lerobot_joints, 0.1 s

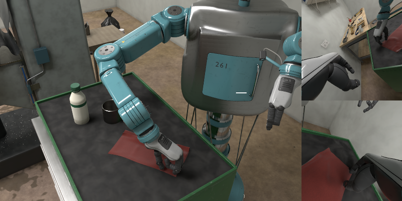R joints 77 43 -78 83 103 -60 -47, 523 -168 15, 0 0 -100, 21 98 0, 15, tips 15 25 124, 15 68 125, 6 44 74. L joints 91 38 -70 130 62 -97 73, 420 100 173, 0 0 -100, -98 21 0, 13, tips 15 -27 124, 15 -67 125, 7 -44 74. Torso joints 359. Camera 1059 -100 687, -78 -18 -61, -23 97 0
{"right_j1.pos": 76.8, "right_j2.pos": 42.8, "right_j3.pos": -78.2, "right_j4.pos": 82.6, "right_j5.pos": 102.8, "right_j6.pos": -59.9, "right_j7.pos": -46.7, "right_grip.pos": 16, "right_thumb_x.pos": 15.4, "right_thumb_y.pos": 25.4, "right_thumb_z.pos": 124.1, "right_index_x.pos": 15.0, "right_index_y.pos": 68.0, "right_index_z.pos": 125.2, "right_middle_x.pos": 6.4, "right_middle_y.pos": 43.9, "right_middle_z.pos": 74.1, "left_j1.pos": 90.7, "left_j2.pos": 38.0, "left_j3.pos": -69.7, "left_j4.pos": 130.1, "left_j5.pos": 62.2, "left_j6.pos": -96.9, "left_j7.pos": 73.1, "left_grip.pos": 14, "left_thumb_x.pos": 15.1, "left_thumb_y.pos": -27.0, "left_thumb_z.pos": 124.3, "left_index_x.pos": 15.1, "left_index_y.pos": -66.6, "left_index_z.pos": 125.4, "left_middle_x.pos": 6.5, "left_middle_y.pos": -44.0, "left_middle_z.pos": 73.9, "t1.pos": 358.8}

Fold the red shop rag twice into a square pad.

{"right_j1.pos": 76.5, "right_j2.pos": 43.0, "right_j3.pos": -78.2, "right_j4.pos": 82.5, "right_j5.pos": 102.9, "right_j6.pos": -59.9, "right_j7.pos": -47.1, "right_grip.pos": 10, "right_thumb_x.pos": 14.4, "right_thumb_y.pos": 29.4, "right_thumb_z.pos": 124.1, "right_index_x.pos": 15.0, "right_index_y.pos": 63.0, "right_index_z.pos": 125.2, "right_middle_x.pos": 6.3, "right_middle_y.pos": 43.7, "right_middle_z.pos": 73.7, "left_j1.pos": 90.7, "left_j2.pos": 37.9, "left_j3.pos": -69.7, "left_j4.pos": 130.0, "left_j5.pos": 62.2, "left_j6.pos": -96.9, "left_j7.pos": 73.0, "left_grip.pos": 14, "left_thumb_x.pos": 15.1, "left_thumb_y.pos": -26.6, "left_thumb_z.pos": 124.1, "left_index_x.pos": 14.9, "left_index_y.pos": -66.6, "left_index_z.pos": 125.3, "left_middle_x.pos": 6.5, "left_middle_y.pos": -44.1, "left_middle_z.pos": 74.1, "t1.pos": 358.6}
